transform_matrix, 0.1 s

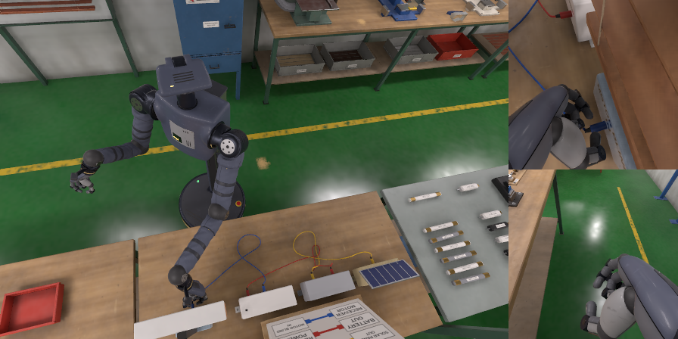R 503 -308 173, 35 26 -90, 34 -93 -14, 11, tips 17 29 106, 18 66 108, 6 44 74, -10 40 66, -22 39 60. L 651 375 49, 64 4 -77, 61 -64 47, 11, tips 17 -28 107, 17 -66 108, 6 -44 72, -10 -40 63, -21 -39 57. Base. Camera 586 526 1310, -46 -17 -87, -48 87 8
right matrix: 0.873 0.337 0.354 0.503 0.252 -0.931 0.264 -0.308 0.418 -0.141 -0.897 0.173; gripper: 0.011; thumb: 0.017 0.029 0.106; index: 0.018 0.066 0.108; middle: 0.006 0.044 0.074; ring: -0.010 0.040 0.066; little: -0.022 0.039 0.060
left matrix: 0.472 0.608 0.639 0.651 0.766 -0.642 0.045 0.375 0.437 0.468 -0.768 0.049; gripper: 0.011; thumb: 0.017 -0.028 0.107; index: 0.017 -0.066 0.108; middle: 0.006 -0.044 0.072; ring: -0.010 -0.040 0.063; little: -0.021 -0.039 0.057
base: 0.000 0.000 0.000

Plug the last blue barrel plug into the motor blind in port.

right matrix: 0.873 0.337 0.354 0.502 0.252 -0.931 0.264 -0.308 0.418 -0.141 -0.897 0.174; thumb: 0.017 0.028 0.106; middle: 0.006 0.043 0.074; little: -0.021 0.039 0.059
left matrix: 0.472 0.607 0.639 0.649 0.766 -0.642 0.045 0.373 0.437 0.468 -0.768 0.052; thumb: 0.017 -0.029 0.107; middle: 0.006 -0.044 0.074; ring: -0.010 -0.040 0.064; little: -0.021 -0.039 0.059
